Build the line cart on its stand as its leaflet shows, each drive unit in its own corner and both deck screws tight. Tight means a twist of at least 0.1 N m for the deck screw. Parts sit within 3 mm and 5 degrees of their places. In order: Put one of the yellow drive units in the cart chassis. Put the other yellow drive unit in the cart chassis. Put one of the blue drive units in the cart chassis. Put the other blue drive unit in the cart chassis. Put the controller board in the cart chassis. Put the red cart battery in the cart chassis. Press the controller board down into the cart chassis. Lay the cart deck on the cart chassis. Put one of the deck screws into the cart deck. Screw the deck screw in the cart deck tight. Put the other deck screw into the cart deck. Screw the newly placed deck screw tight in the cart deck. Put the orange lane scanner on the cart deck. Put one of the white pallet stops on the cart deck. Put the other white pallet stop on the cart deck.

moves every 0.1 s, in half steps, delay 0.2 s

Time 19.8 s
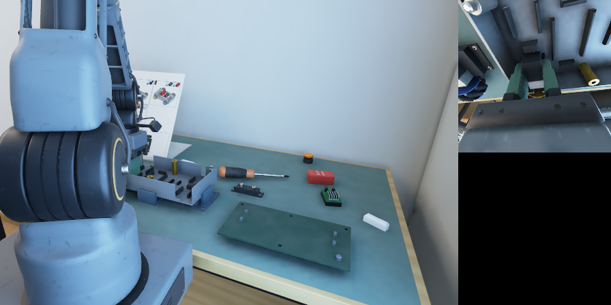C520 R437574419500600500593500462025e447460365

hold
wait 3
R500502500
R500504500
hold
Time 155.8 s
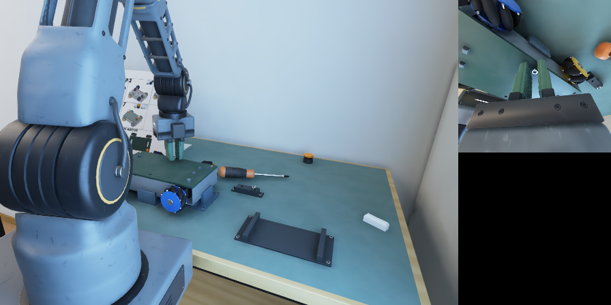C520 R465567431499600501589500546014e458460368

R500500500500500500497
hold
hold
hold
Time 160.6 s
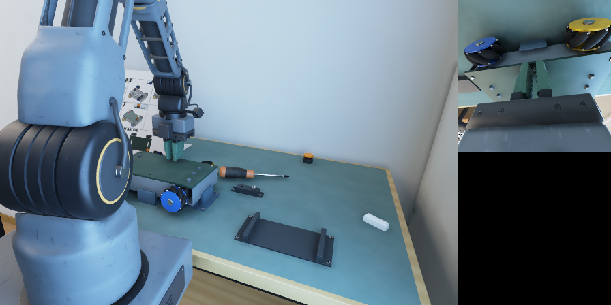C520 R465567431500600501590501457010e458460368

R500500500500530500500
R500500500500530500500
R500500500500530502500
R500500500500530502500
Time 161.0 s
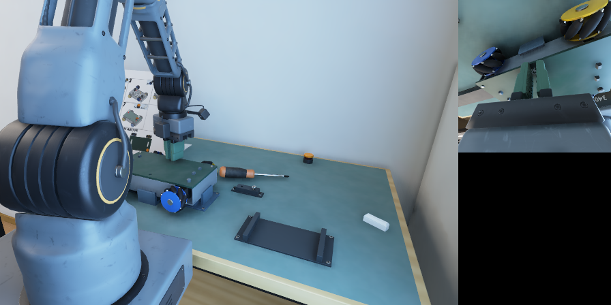C520 R465567431500600501578501438010e458460368

R500500500500526500500
hold
R500500500502504500500
hold
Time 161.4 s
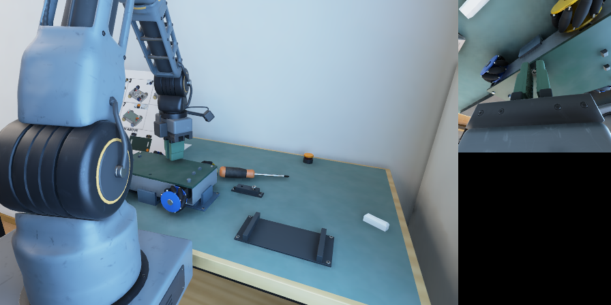C520 R465567431500600501564501423009e458461368

R500500500500500500500
R500500500500508500500
R500500500500536500500
R500500500500562502500
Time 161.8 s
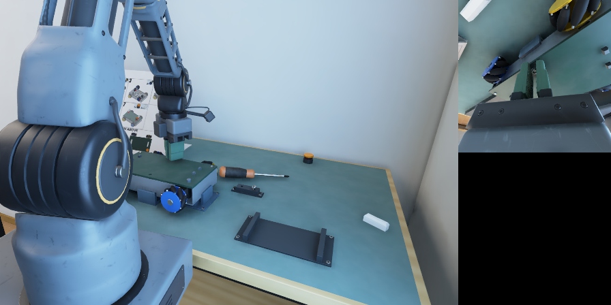C520 R465567431500600501563501422009e458460368

R500500500500572502500
R500500500500574500500
R500500500500574500500
R500500500500574502500
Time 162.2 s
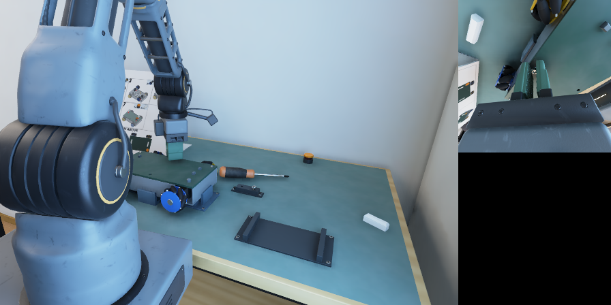C520 R465567431500600502521502402009e458460368

R500500500500574502500
R500500500500574502500
R500500500500574500500
R500500500500574500500
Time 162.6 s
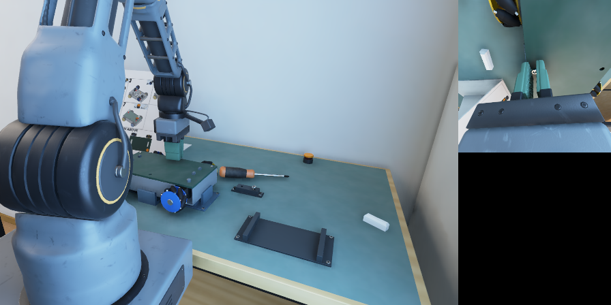C520 R465567431500600501465501406009e458460368

R500500500500572502500
R500500500500574502500
R500500500500574502500
R500500500500550500500
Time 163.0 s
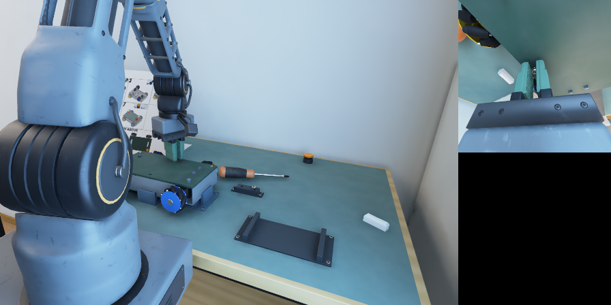C520 R465567431500600501420501440010e458460368

R500500500500520500500
hold
hold
R500500500500500500508
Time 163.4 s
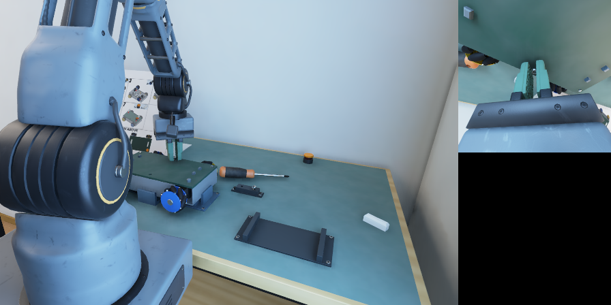C520 R465567431500600501406500467010e458460368

hold
hold
hold
hold
hold
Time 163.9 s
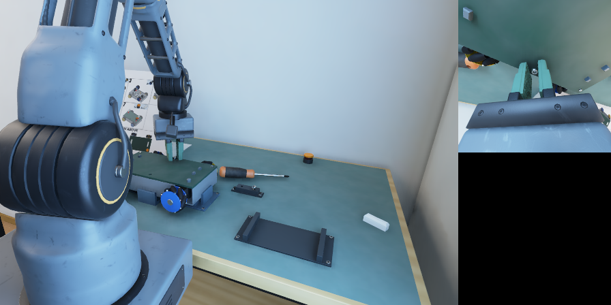C520 R465567431500600501406500467018e458460368

R500500500500486500500
R500500500500440500500
R500500500500400498500
R500500500500386498500
R500500500500384498500
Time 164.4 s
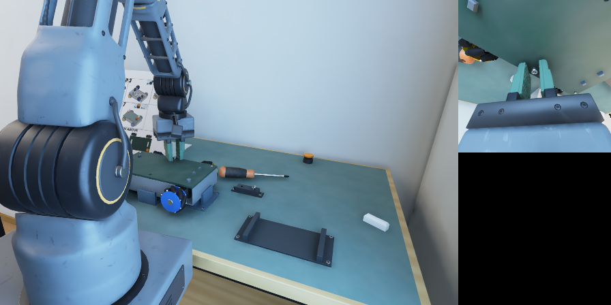C520 R465567431500600501420500440018e458460368

R500500500500382498500
R500500500500384500500
R500500500500384500500
R502500500500382498500
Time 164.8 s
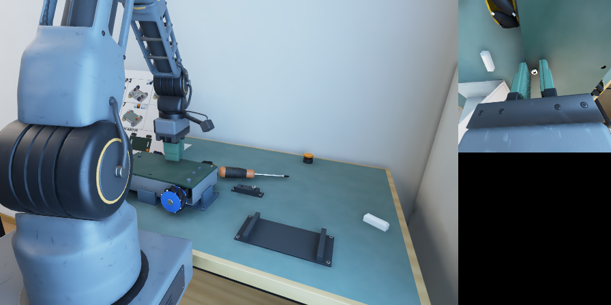C520 R465567431500600501497501400018e458460368

R500500500500384498500
R500498500500384498500
R500500500500384498500
R500500500500384498500
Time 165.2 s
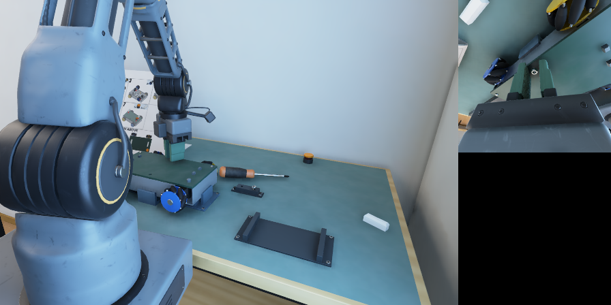C520 R465567431500600501576501435018e458460368

R500500500500384498500
R500500500500398500500
R500500500500442500500
hold
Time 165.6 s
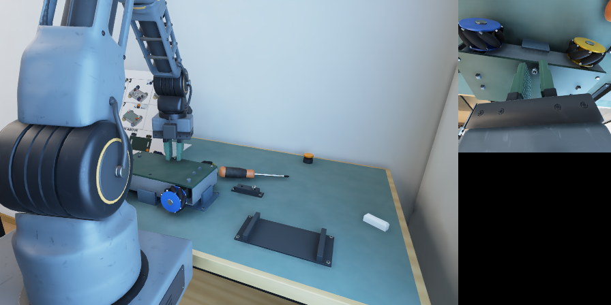C520 R465567431500600501598500517018e458460368

hold
hold
hold
R500500500500500500496
hold
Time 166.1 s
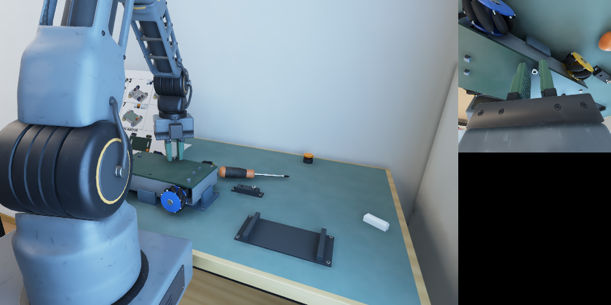C520 R465567431500600501594500533018e458460368

hold
R500500500500500500497
hold
R500500500500500500497
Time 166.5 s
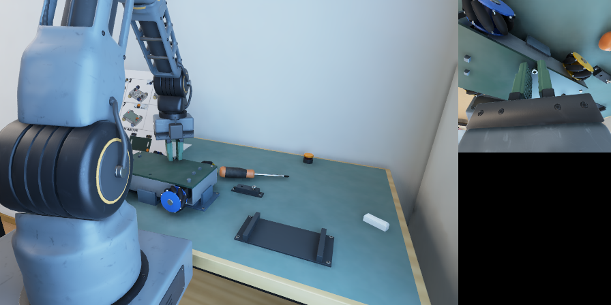C520 R465567431500600501594500533011e458460368

hold
hold
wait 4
R500500500500510500500
R500500500500540500500
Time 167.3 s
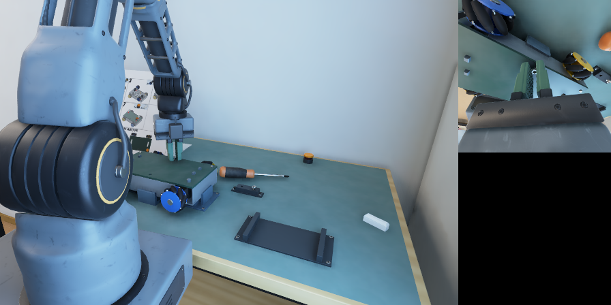C520 R465567431500600501594500533010e458460368

R500500500500566500500
R500500500500576502500
R500500500500578502500
R500500500500578502500
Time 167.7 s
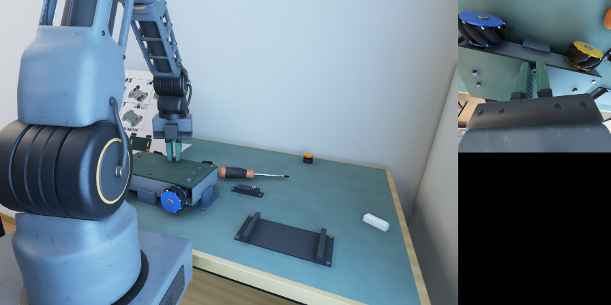C520 R465567431500600501600500491010e458460368

R500500500500576502500
R500500500500578502500
R500500500500578500500
R500500500500576500500
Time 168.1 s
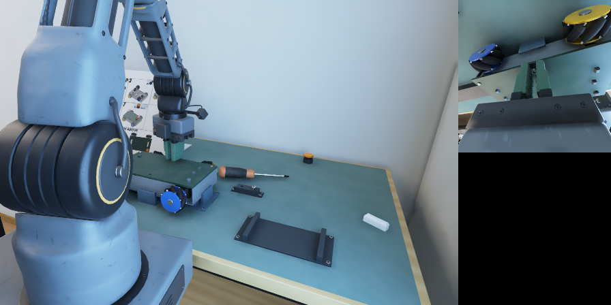C520 R465567431500600501577501436010e458460368

R500500500500578502500
R500500500500578502500
R500500500500578502500
R500500500500578502500
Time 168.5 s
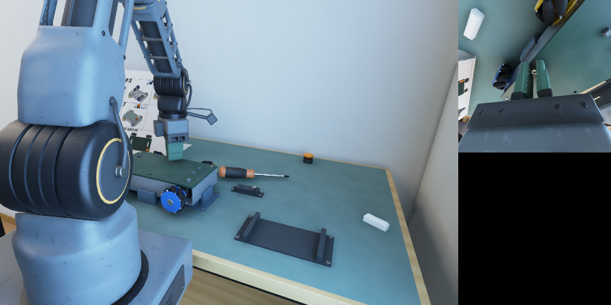C520 R465567431500600501528501404010e458460368

R500500500500578502500
R500500500500576500500
R500500500500576500500
R500500500500578502500
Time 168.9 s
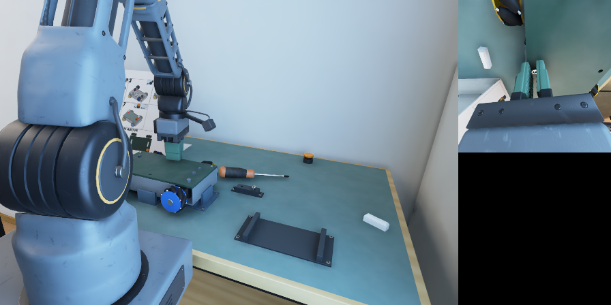C520 R465567431500600501469501405010e458461368

R500500500500578502500
R500500500500578500500
R500500500500576500500
R500500500500566502500
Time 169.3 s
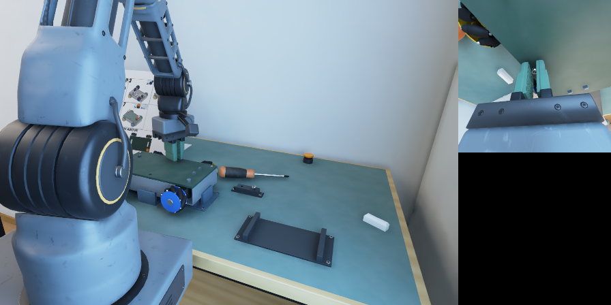C520 R465567431500600501420501439010e458460368

R500500500500538500500
hold
hold
R500500500500500500508
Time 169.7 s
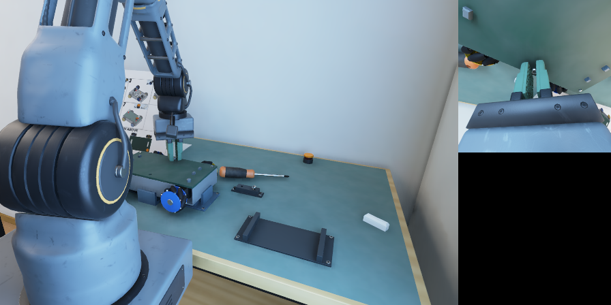C520 R465567431500600501406501467010e458460368

hold
hold
hold
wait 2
R500500500500486500500
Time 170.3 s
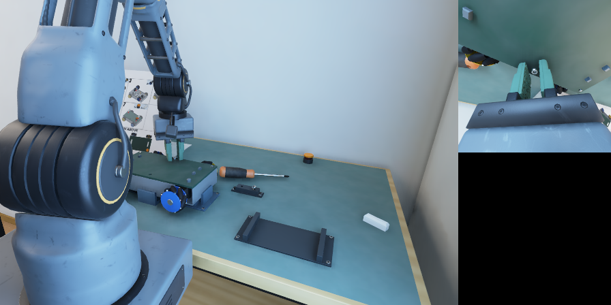C520 R465567431500600501406501467018e458460368

R500500500500440500500
R500500500500400498500
R502500500500386498500
R500500500500384498500
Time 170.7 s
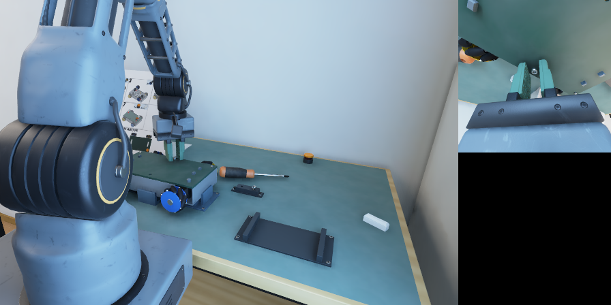C520 R465567431500600501420501440018e458460368

R500500500500384500500
R500500500500382500500
R500500500500382498500
R500500500500384498500
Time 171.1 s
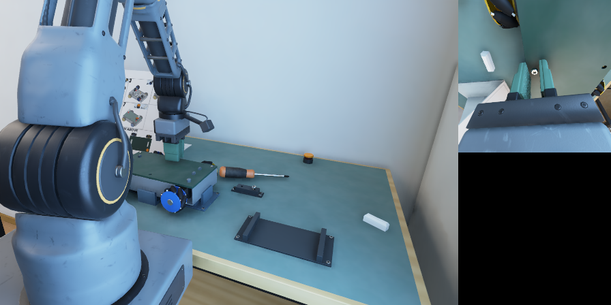C520 R465567431499600502497502400018e458460368

R500498500500384498500
R500500500500384498500
R500500500500382498500
R500500500500384500500
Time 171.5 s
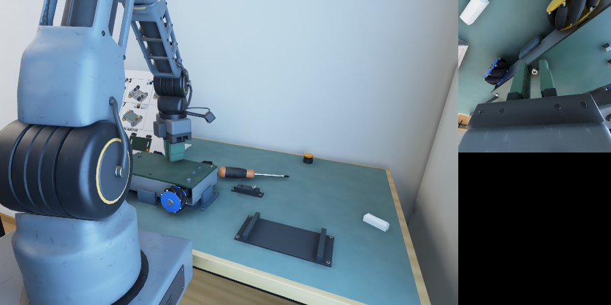C520 R465567431500600502576501435018e458460368

R502500500500384500500
R502500500500398498500
R500500500500442498500
hold
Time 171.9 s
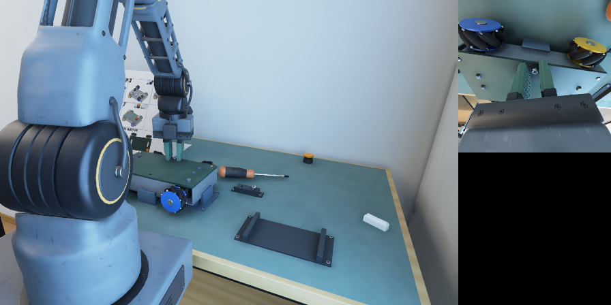C520 R465567431499600501598501517018e458461368

R500500500500498500500
hold
hold
R500500500500502500496
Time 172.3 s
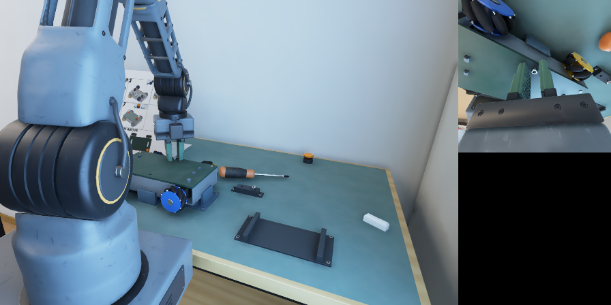C520 R465567431499600501594500533018e458461368

hold
R500500500500500500500
hold
R500500500500500500496
hold
